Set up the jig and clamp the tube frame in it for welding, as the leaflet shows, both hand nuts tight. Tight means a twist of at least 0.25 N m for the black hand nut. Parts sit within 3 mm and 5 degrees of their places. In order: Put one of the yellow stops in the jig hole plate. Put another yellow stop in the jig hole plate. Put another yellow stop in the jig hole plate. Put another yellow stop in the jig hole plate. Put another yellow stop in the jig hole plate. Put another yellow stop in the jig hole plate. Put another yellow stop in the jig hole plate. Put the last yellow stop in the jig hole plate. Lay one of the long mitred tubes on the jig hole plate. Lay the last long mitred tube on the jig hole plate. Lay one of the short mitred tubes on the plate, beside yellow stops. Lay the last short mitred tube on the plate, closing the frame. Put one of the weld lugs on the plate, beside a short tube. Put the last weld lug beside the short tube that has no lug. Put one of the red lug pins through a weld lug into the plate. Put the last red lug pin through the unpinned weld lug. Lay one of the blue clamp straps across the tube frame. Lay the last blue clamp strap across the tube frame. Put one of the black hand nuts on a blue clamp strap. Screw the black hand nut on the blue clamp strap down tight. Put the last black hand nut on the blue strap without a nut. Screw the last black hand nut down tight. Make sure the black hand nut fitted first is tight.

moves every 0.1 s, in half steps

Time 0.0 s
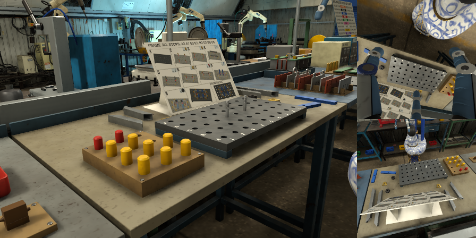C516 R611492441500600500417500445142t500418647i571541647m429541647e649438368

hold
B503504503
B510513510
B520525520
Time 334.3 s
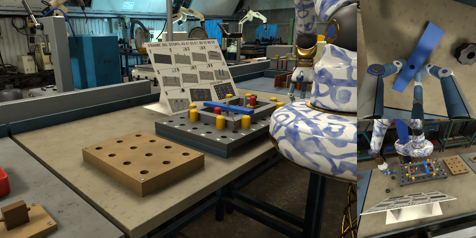C516 R623572524502600497454504589019t500468646i508508642m496508644e592448477

Ri484487488m520483483
Rt500524491
R500502500m519483483
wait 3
R499500501
hold
hold
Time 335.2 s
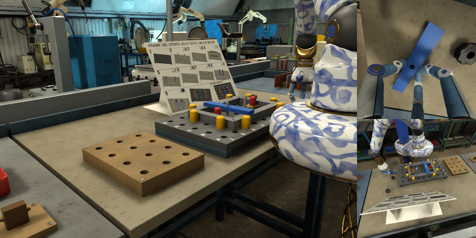C516 R623573524502600496454504589019t500468646i508508642m496508644e592449477

hold
R500496500
R500490500
R500484500
R500476500
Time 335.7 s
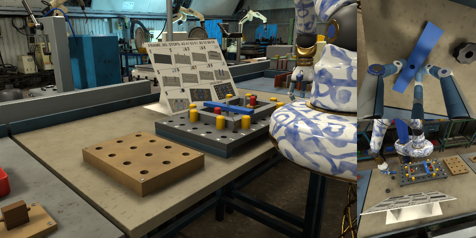C516 R622571524502600497454504589019t500468646i508508643m497508644e592448476

R500468500
R501460499
R501456499
R500454500
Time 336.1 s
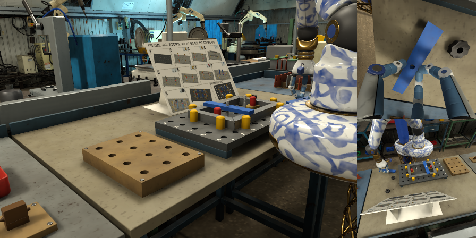C516 R623564524502600497454503589019t500468646i508508643m497508644e591444473

R500450500
R497442500
R490436493500504500500
R480438487500510500500
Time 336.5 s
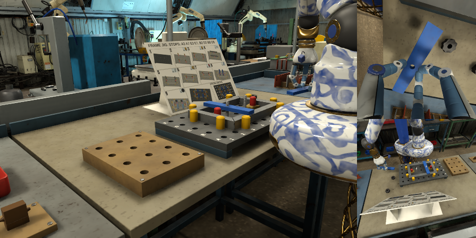C516 R622553524502600497455503589019t500468646i508508643m497508644e590438467

R471448481500516500500t500524490i484487487m518482483
R462460476499522501500
R456474474499526501500
R455486472499526501500
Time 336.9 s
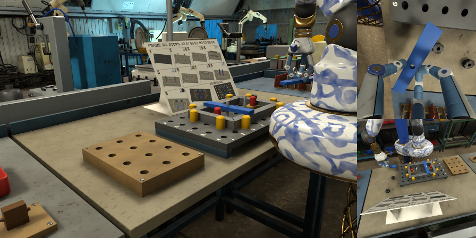C516 R614545519501600497469503595019t500468646i508508643m497508644e586432460

R456494471499526501500
R458496469499526501500
R456496471500526500500
R456496471500524500500
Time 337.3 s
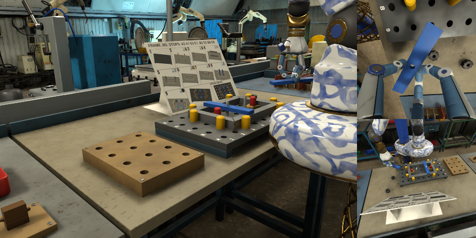C516 R605544513500600498487502599019t500468646i508508643m497508644e581429454

R453496471499524501500
R456496471499526501500m517481483
R456496471499526501500
R458498469499526501500
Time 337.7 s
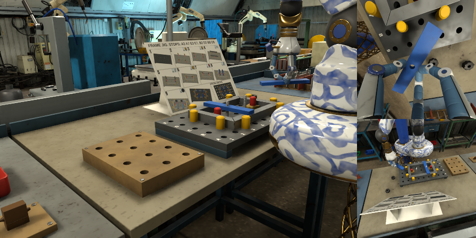C516 R595544506499600498505502600019t500468646i508508642m497508644e578426448

R455498469499524501500
R455498469499524501500
R453498468499526501500
R455496469499526501500
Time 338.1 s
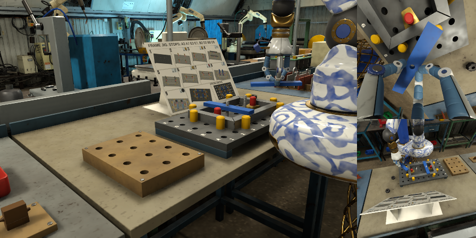C516 R586545500498600498524503597019t500468646i508508642m497508644e575424443

R455496469499526501500
R458498469499524501500
R456498471499526501500
R455498469497526503500
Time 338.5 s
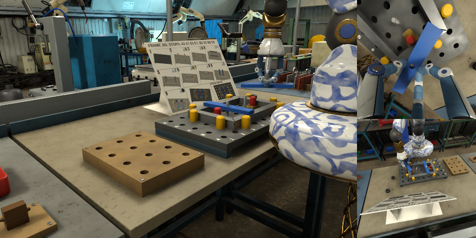C516 R576545494497600498541503591019t500468646i508508642m497508644e573422437

R455496472497524503500
R459494473499522501500
R462494476499520501500
R466496477499520501500
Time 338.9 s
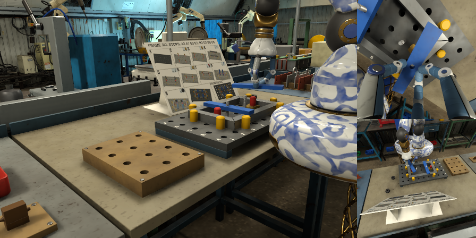C516 R567544488496600498556504583019t500468646i508508642m497508644e571421432

R469498480499518501500
R471498481499516501500
R475498483500514503500m516480483
R479496484500514503500
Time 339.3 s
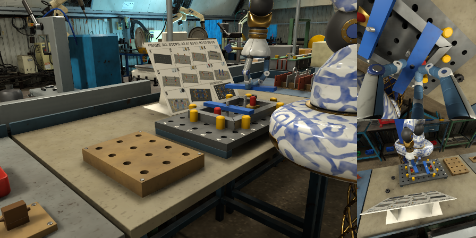C516 R561545484495600498565505576019t500468646i508508642m497508644e570421429

R481496485499512501500
R483496489499510501500
R486502492499506501500
R491506495499504501500
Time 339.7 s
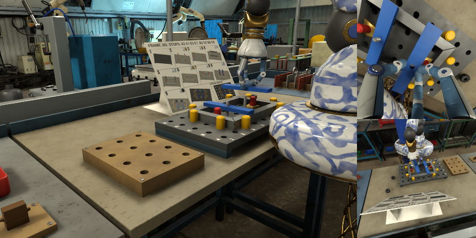C516 R557545482494600498571506571019t500468646i507508642m497508644e570420428

R496508496
R500506497500502500500
R501502499
hold
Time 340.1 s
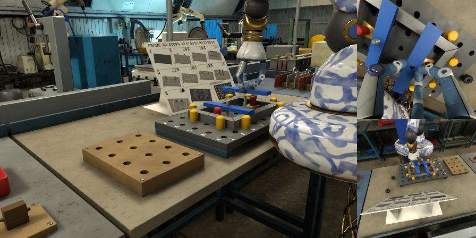C516 R556547481494600498572506569019t500468646i507508642m497508644e569421429

hold
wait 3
R500498500
R501500499500502503500
R503502500
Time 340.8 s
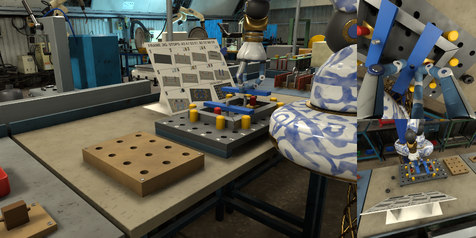C516 R556547481493600498572506569019t500468646i507508642m497508644e569421429

hold
R501500499501500501500
R501500499
R503500500501502501500
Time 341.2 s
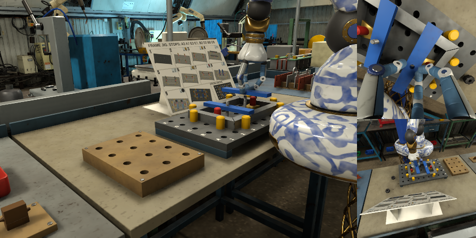C516 R557548481492600499572506569019t500468646i507508642m497508644e569421429

R501500501500502503500
R501500501
hold
Rm516479484
